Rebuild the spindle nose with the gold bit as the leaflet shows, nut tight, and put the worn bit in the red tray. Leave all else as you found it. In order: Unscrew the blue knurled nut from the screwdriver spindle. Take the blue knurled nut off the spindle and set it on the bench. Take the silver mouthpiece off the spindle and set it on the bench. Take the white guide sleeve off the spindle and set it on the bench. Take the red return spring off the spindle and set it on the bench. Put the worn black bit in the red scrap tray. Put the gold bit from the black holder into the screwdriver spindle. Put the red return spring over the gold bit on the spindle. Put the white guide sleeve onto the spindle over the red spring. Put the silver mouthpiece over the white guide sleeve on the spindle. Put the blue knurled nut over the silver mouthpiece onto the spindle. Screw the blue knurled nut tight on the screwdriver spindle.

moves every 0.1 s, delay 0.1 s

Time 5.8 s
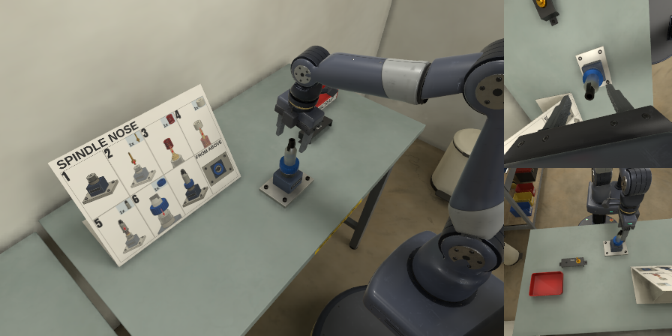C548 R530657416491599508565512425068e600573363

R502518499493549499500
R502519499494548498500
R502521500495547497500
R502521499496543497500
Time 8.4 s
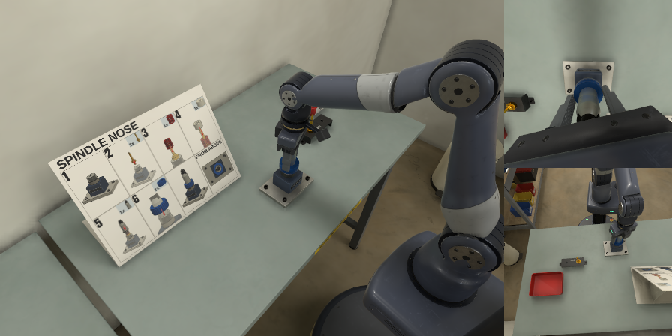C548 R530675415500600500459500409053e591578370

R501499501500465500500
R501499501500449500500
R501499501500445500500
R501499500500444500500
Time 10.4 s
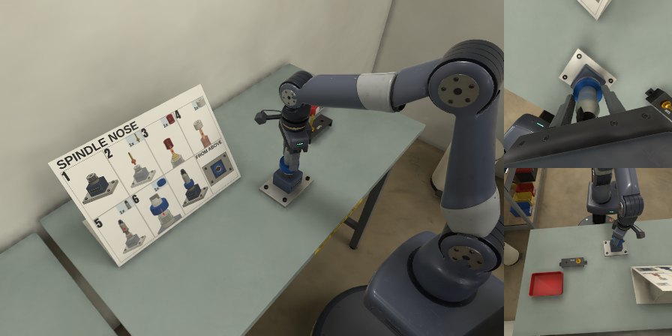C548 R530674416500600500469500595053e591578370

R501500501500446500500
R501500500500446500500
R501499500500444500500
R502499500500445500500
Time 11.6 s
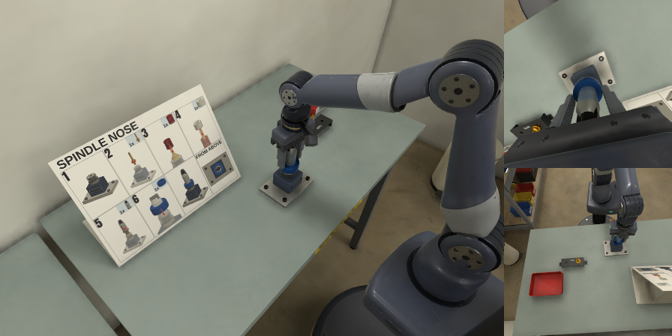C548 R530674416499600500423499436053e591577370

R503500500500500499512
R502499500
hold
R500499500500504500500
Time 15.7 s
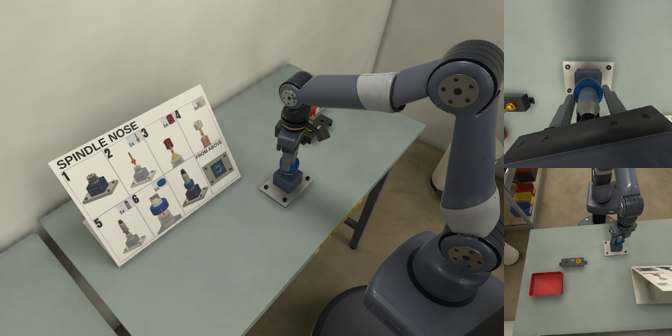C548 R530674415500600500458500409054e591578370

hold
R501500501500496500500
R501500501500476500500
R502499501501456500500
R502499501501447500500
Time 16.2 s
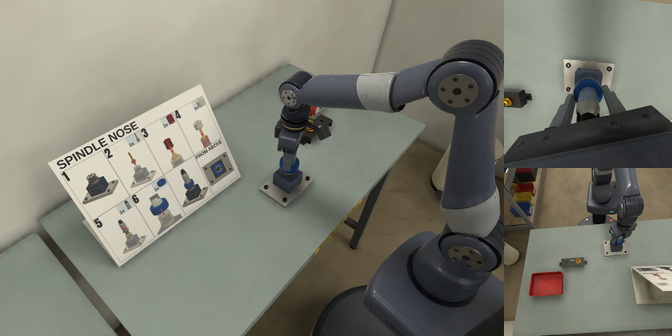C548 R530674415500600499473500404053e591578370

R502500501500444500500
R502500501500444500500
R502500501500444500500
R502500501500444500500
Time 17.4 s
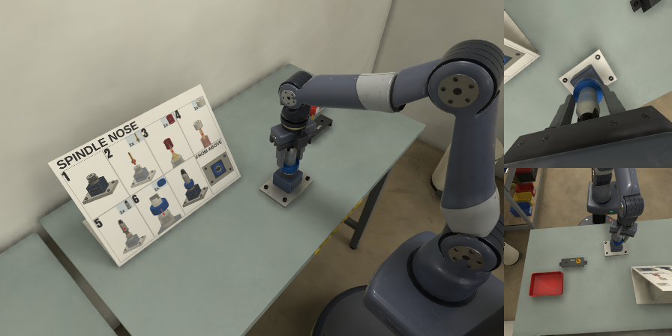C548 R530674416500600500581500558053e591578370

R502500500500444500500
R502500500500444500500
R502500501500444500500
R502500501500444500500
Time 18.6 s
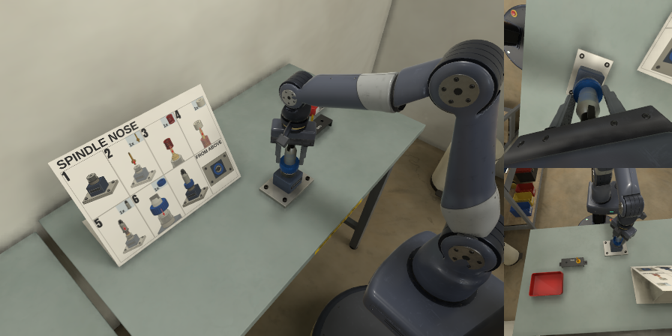C548 R530674416500600499400500501053e591578370

R502499501501448500500
R502499501500467500500
hold
R502499501500498500500
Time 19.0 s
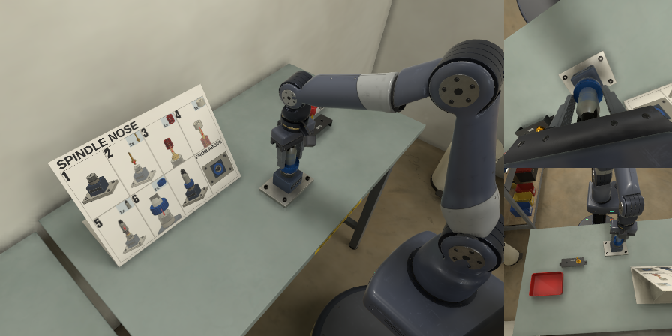C548 R530674416500600500422500438053e591578370

hold
R502499501500499500514
R502499501500499500512
hold
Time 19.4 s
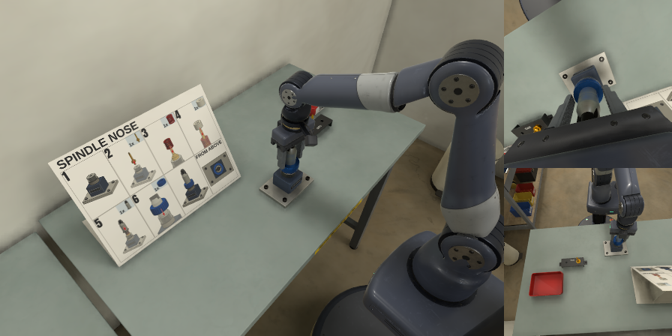C548 R530674416500600500423500436060e591578370

hold
R501500500500504500500
R501499500500523500500
R501499500500544500500
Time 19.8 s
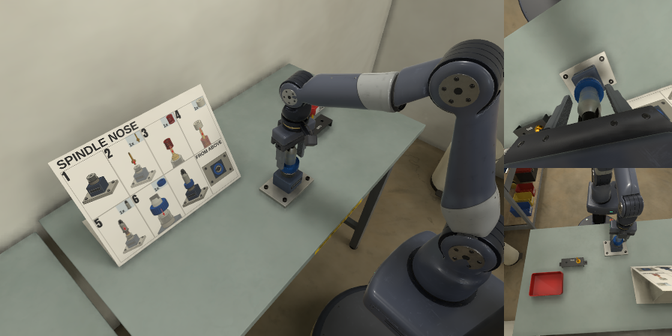C548 R530674416500600499419500442065e591578370

R501499500501553500500
R501499500501555500500
R500499499500555500500
R501500500500554500500
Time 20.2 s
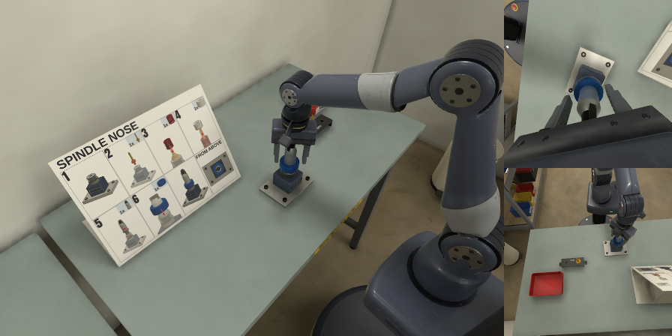C548 R530674416500600500401500517065e591577370

R501500500500555500500
R501499500500556500500
R501499500500556500500
R501500500500555500500
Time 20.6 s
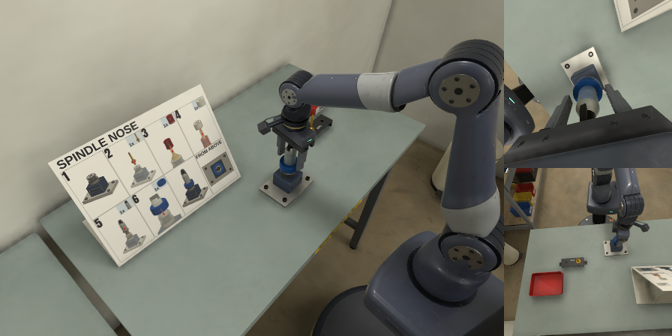C548 R531674416500600500446500584065e591577370

R501500500500555500500
R501500500500555501500
R501500500500555501500
R501499499500556500500
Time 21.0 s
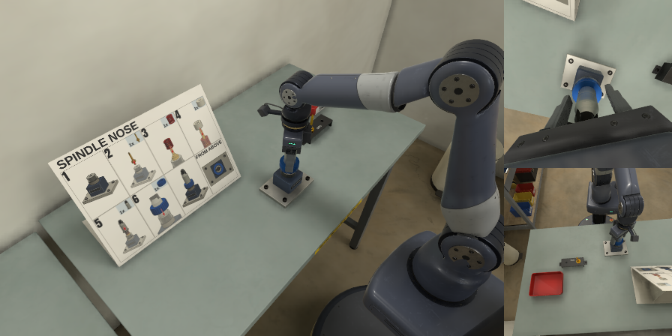C548 R531674416500600500515500599065e591577370

R501499499500555500500
R501500500500555500500
R501500500500554500500
R501499500500554500500
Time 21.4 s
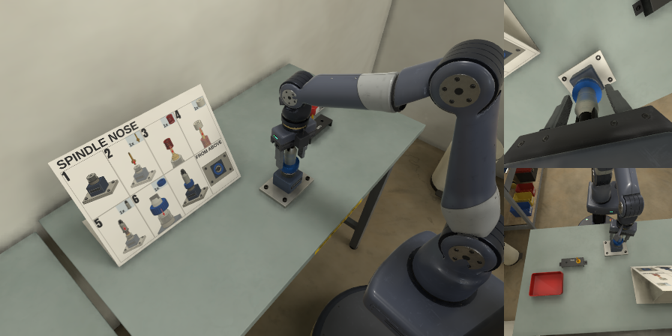C548 R531674416500600500589500546065e591577370

R501499500500555500500
R501499500500555500500
R501500500500556500500
R501500500500556501500
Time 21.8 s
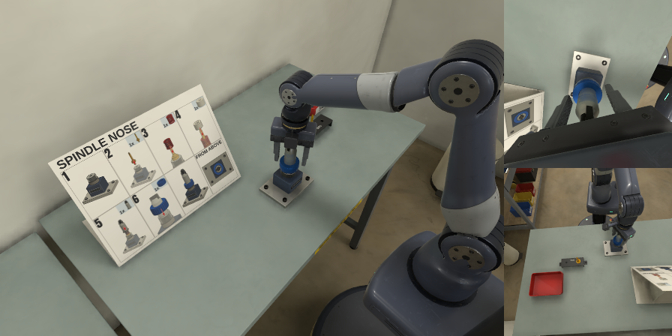C548 R531674416501600500594499466065e591578370

R501500500500556501500
R501499500500555500500
R500499500500555500500
R500500500500555500500
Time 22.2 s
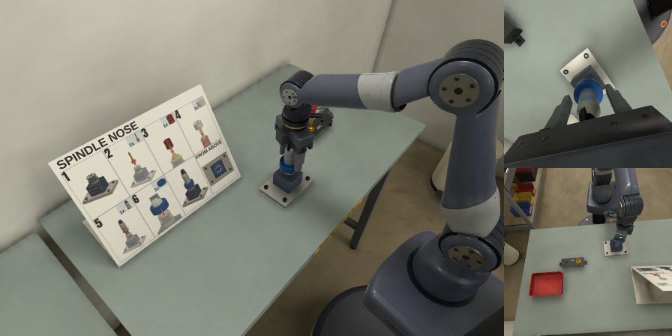C548 R531674416500600500547500412065e591578370

R501501499500554500500
R501501500500552500500
R501500500500532500500
hold
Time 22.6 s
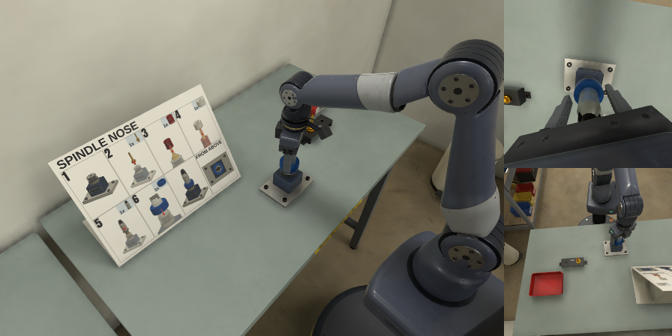C548 R530675416500600500462500407065e591578370

hold
R501499500500500500500
hold
R501499500501500500476
hold
R501499499500500500500
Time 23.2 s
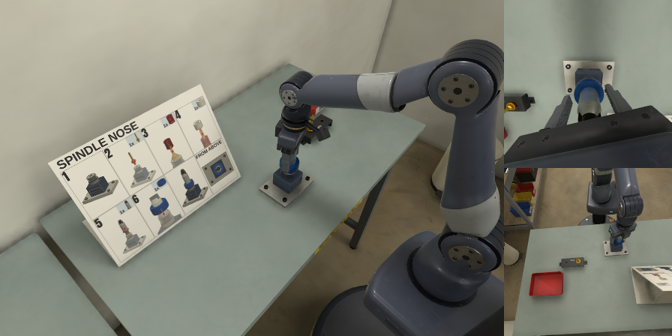C548 R530674416500600500459500409063e591578370

hold
R502500501500496500500
R502500501500477500500
R502500501500456500500
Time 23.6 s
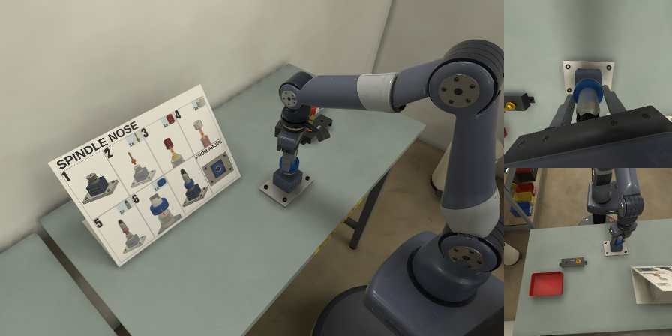C548 R530674415500600500461500408053e591578370

R502500501500446500500
R502500501500445500500
R501500500500444500500
R501500500500444500500
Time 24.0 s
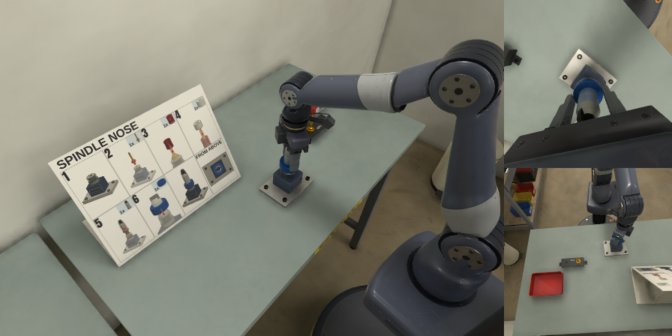C548 R531674415500600500532500405053e591577370

R501500500500444499500
R501500500500445499500
R502500500500445500500
R502500499500444500500
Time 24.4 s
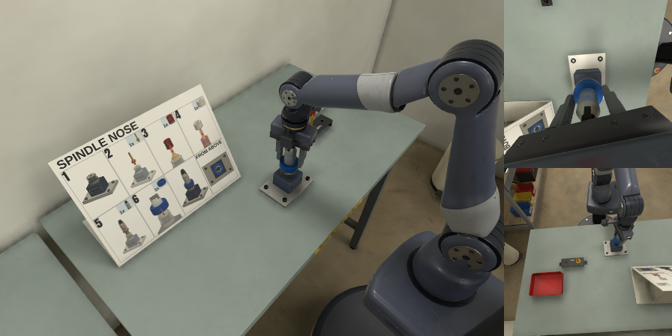C548 R531674416500600501592500460053e591578370

R502500499500445500500
R502500499500445499500
R502500499500445499500
R503500499500445499500
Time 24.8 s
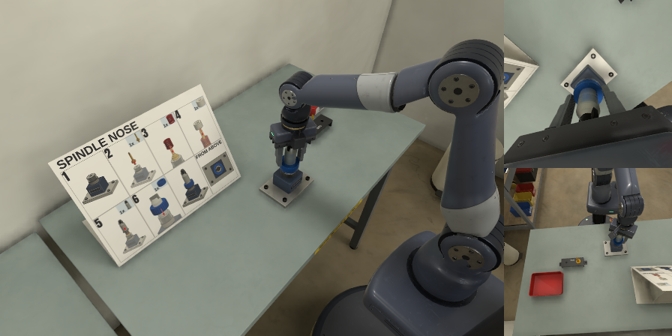C548 R530674416500600501591500541053e591578370

R503500500500444499500
R503500500500445499500
R503500500500445499500
R503500500500445499500
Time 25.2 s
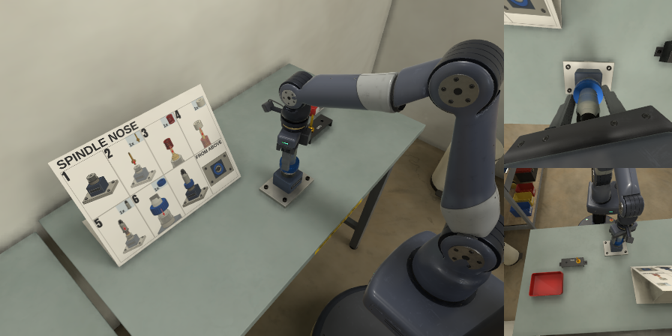C548 R530674416499600500531500595053e591578370

R503500500500445499500
R503500501500445499500
R503500501501445499500
R503500501501445500500
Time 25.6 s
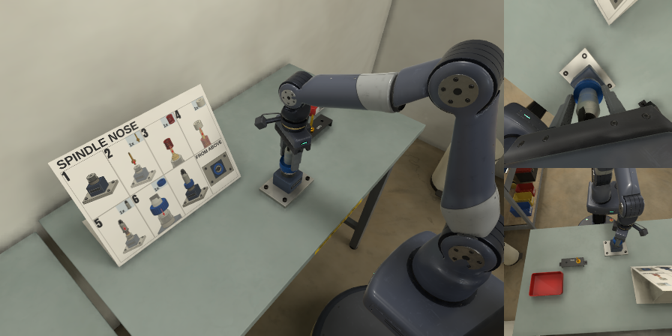C548 R530674416500600499450500587053e591578370

R503500502500445500500
R503500502501445500500
R503500502501445500500
R502500502501444500500
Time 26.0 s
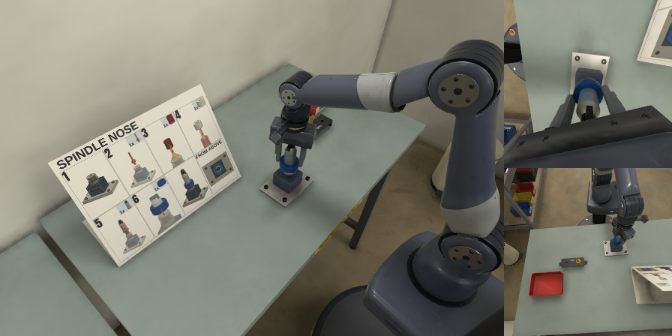C548 R530674416500600499402500522053e591578370

R502500502501444500500
R502500502501449500500
R502500502501468500500
hold
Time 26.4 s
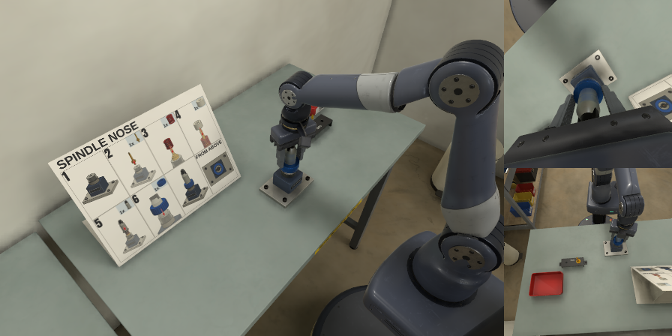C548 R530674415500600499417500445053e591578370

R502500502500498500500
hold
hold
R502500502501501500514
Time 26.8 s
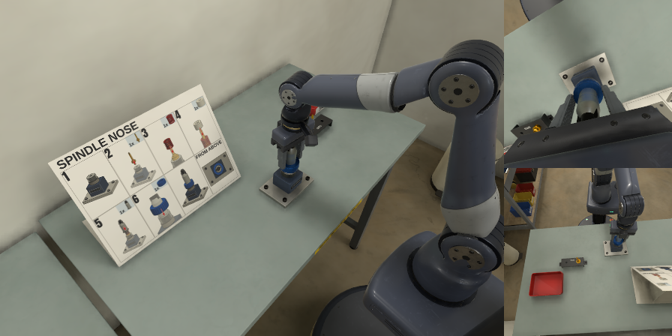C548 R530674415500600499423500436053e591578370

R502500502501501500512
hold
R500499500
R500499499500503500500
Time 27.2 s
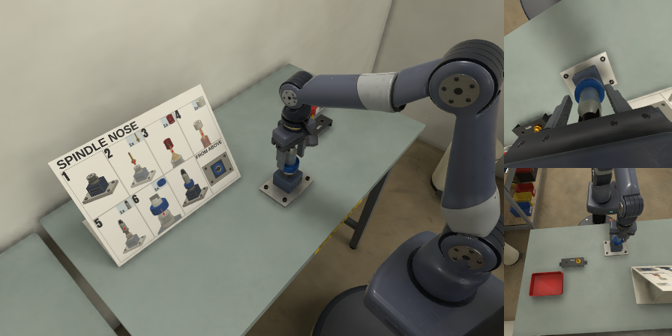C548 R531674416501600500423501436065e591578370

R501499499500521500500
R501499500500540501500
R501499500500548501500
R501499500500549500500
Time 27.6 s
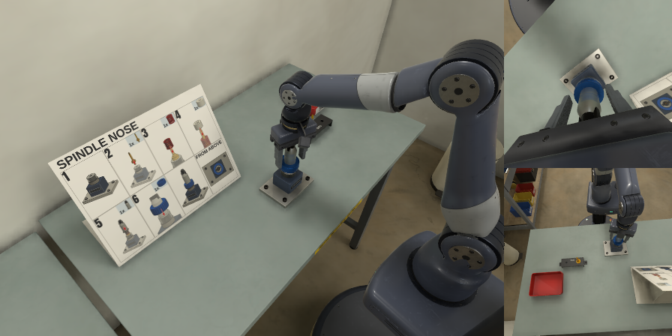C548 R530674416500600500407500463065e591577370

R501499500500550500500
R500500500500550500500
R501500500500550500500
R501501500500550500500
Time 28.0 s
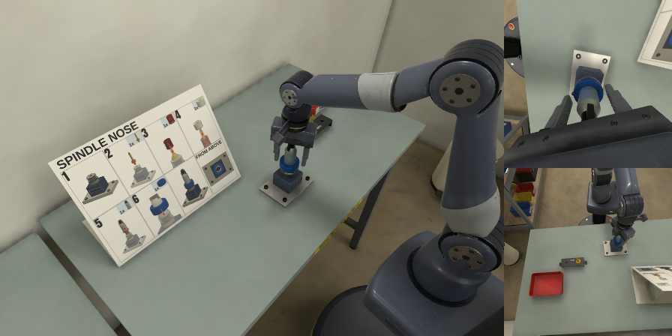C548 R530674416500600500407500536065e591577370

R501501500500550500500
R501501500500546500500
R501500500500528500500
R501500500500510500500
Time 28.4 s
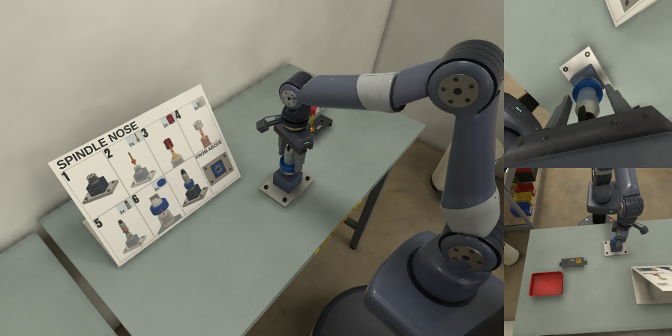C548 R531675416500600500455500589065e591578370

hold
hold
R501499499500500500476
hold
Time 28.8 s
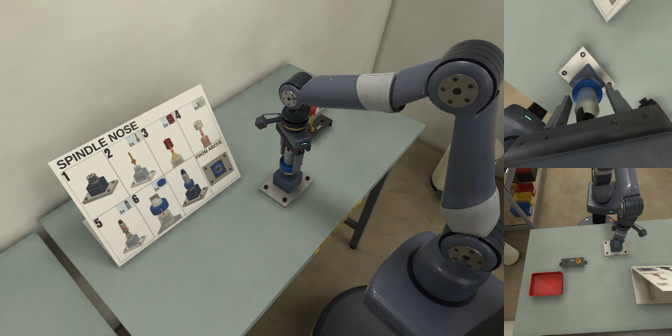C548 R531675416500600500463500593065e591578370

R501499500
hold
R501499500500497500500
R501499500500479500500
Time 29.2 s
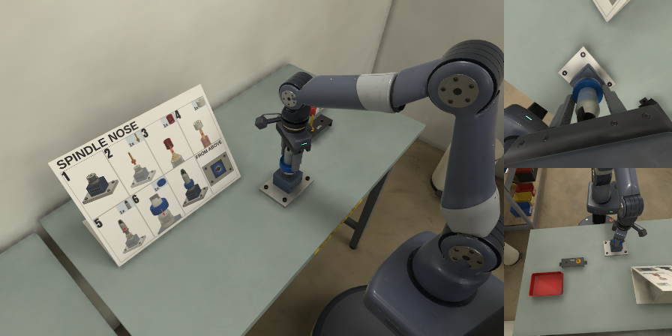C548 R531675416500600500463500593054e591578370

R501499500500460500500
R501499500500452500500
R501499500500451500500
R501499500499450500500
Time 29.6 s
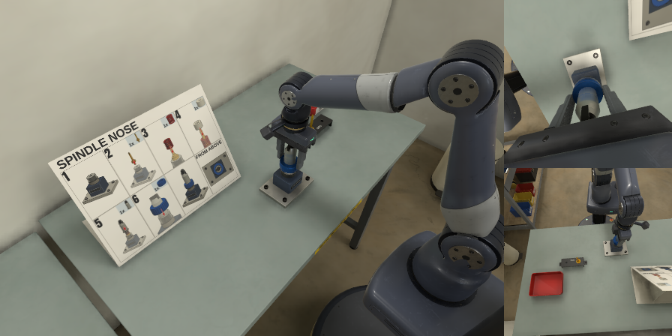C548 R530675416500600500418500557054e591578370

R502498500499449500500
R502498500500450500500
R502497499500451500500
R502497499500450500500
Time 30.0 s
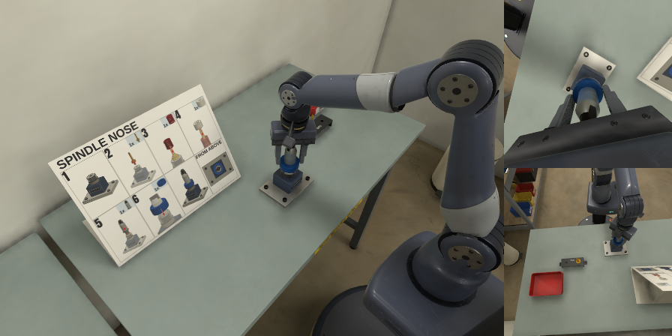C548 R530675416500600500401500485054e591578370

R502496499500453500500
R502495500500471500500
R502493500
R502488500
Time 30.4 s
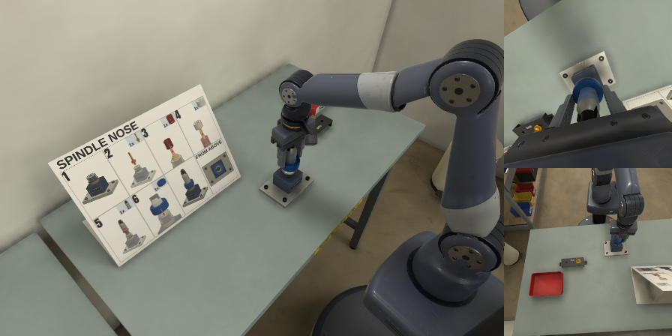C548 R530673416500600500423500436054e591577370

R502482499
R502476499
R501471500
R501469500
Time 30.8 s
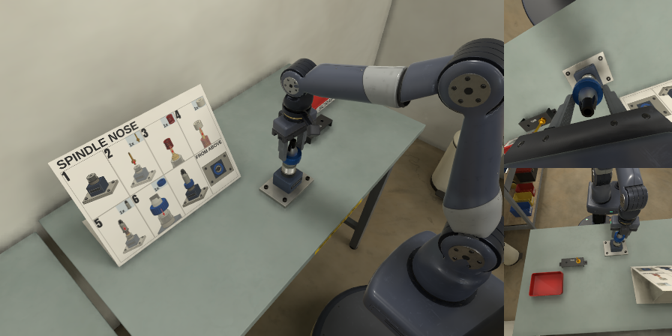C548 R530666416500600500423500436054e594576368

R501469500
R501472500
R501476500
R501483500
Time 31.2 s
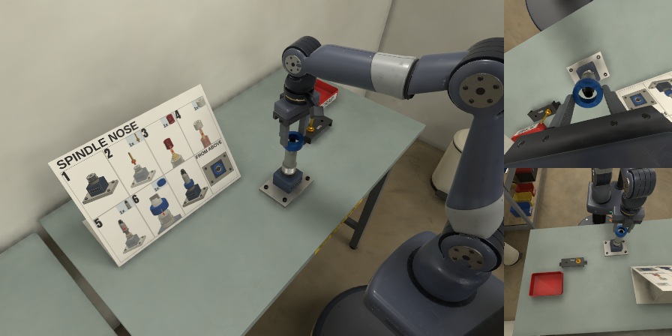C548 R530652416500600500423500436054e596575366

R501490500
R501494500
hold
hold
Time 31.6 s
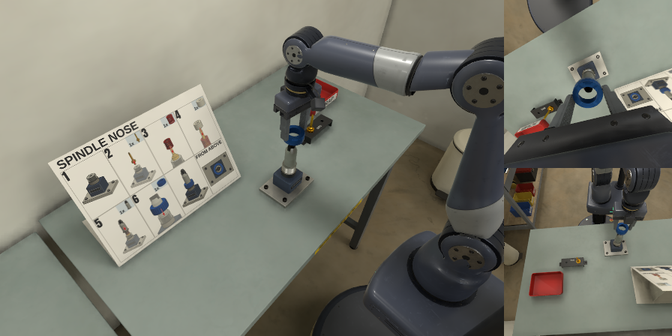C548 R531648416500600500423500436054e597574365

hold
R492496490500510500500
R483493480500521500500
R477494473500530500500
R475497470500537500500
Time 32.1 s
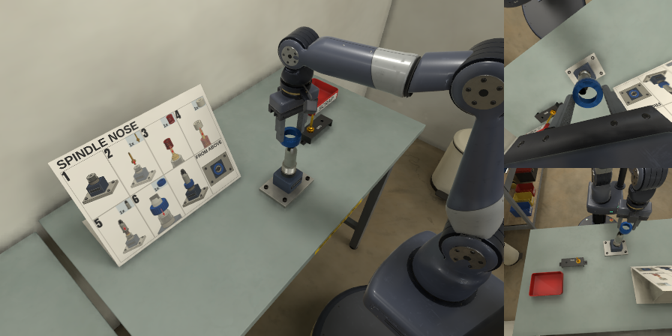C548 R527647412500600500414500449054e596574364

R476501470500540500500
R479505473500540500500
R482513477500541501500
R485519482500540501500
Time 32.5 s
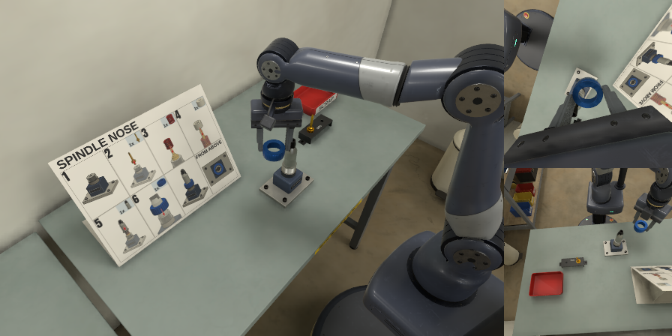C548 R516647399501600500400501504054e591576362

R489524487499540500500
R492527490499540500500
R494529492500540501500
R496530493500540501500
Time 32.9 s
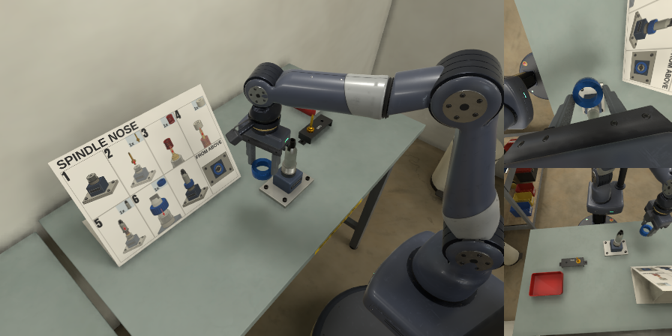C548 R510658393500600500420501560054e586578361

R497531495500540500500
R497533496500540500500
R498534497500540500500
R499536497500539500500
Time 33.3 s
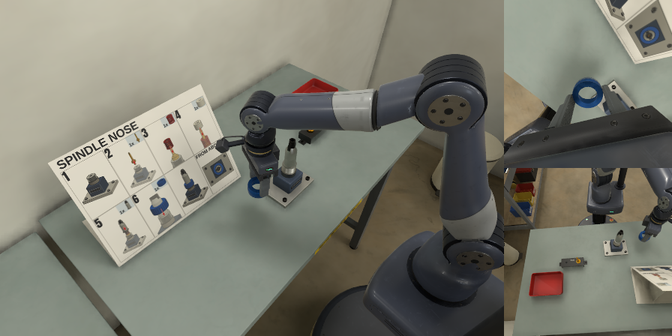C548 R508672391500600500469500595054e581580362

R499539498500538501500
R500539499500534501500
R501531500500523500500
R500521500500512500500
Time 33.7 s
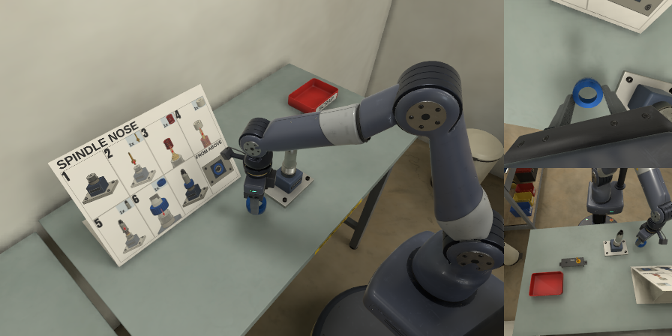C548 R508689390500600500525500597054e574584364

R501512500
R502508500
hold
hold
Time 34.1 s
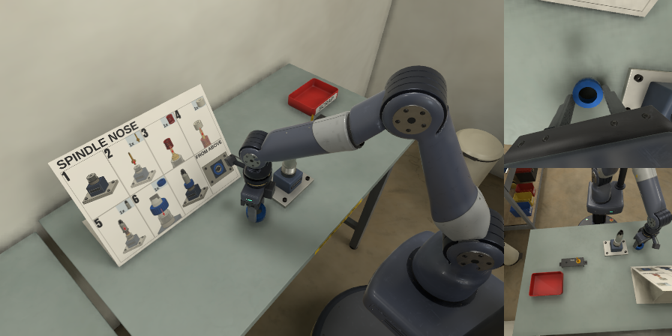C548 R508696389500600500535500594054e571587366

R501500500500500500515
R501500500500500500514
hold
hold
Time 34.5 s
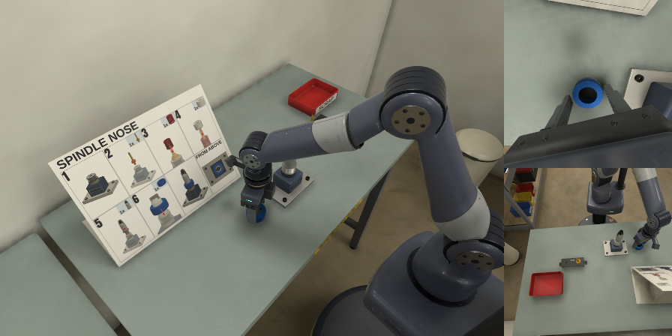C548 R508697389500600500535500594063e571587366

R501497500
R501483501500501501500
R501467501501502502500
R503453502502504504500
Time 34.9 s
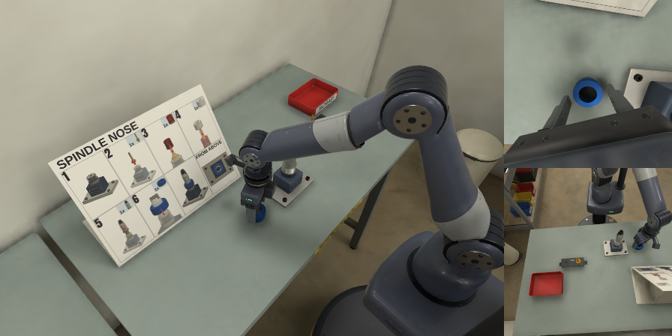C548 R508696389500600500535500594068e572586365

R505448503502505505500
R508445507503506506500
R512446510503508507500
R518449516504508508500
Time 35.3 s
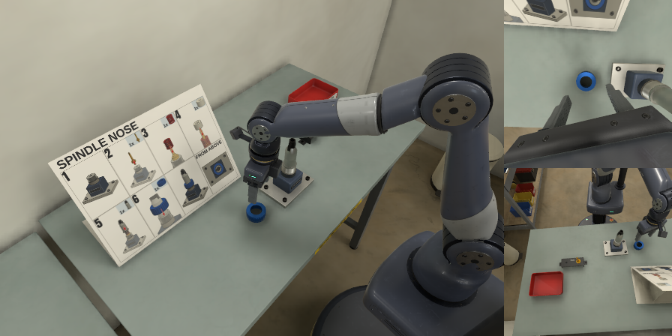C548 R509672391493600504542500591068e585578361

R525456521504508507500
R533465526504508507500
R539476531504508507500
R542487534504507506500
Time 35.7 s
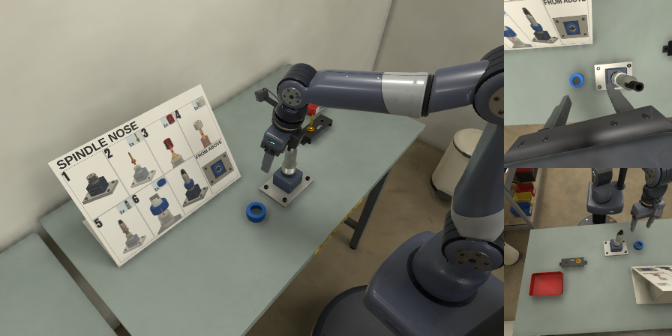C548 R519653400482598511553500585068e602572357

R537498534504506505500
R520520527503504503500
R500540517
R491547511
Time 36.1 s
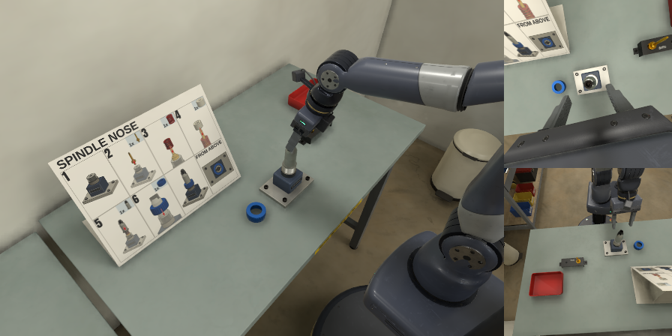C548 R534653413476595518560500580068e611570355

R490541508
R493528506
R496518504
R499508501
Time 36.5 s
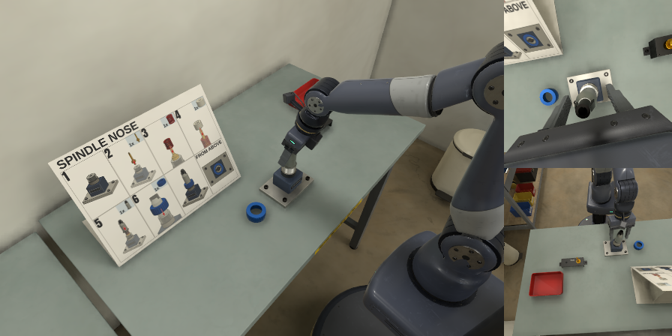C548 R530671417476595518560500580068e602572362

hold
hold
hold
R501499500500500500460
R501499500500500500460
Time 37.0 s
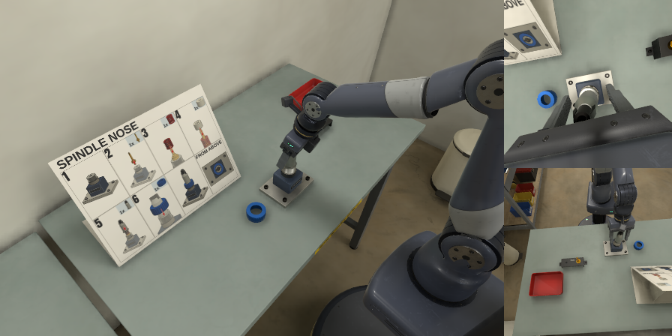C548 R529673418476595518560500580068e601573363

R501499500500500500460
R501500500500500500461
hold
hold
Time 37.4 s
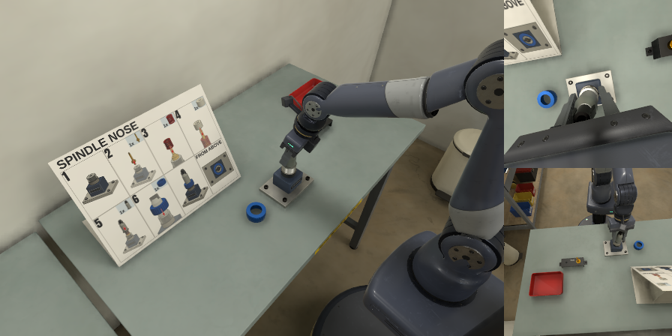C548 R529673418476595518560500580041e601573363

hold
hold
R501499501
R501494501
R501488501
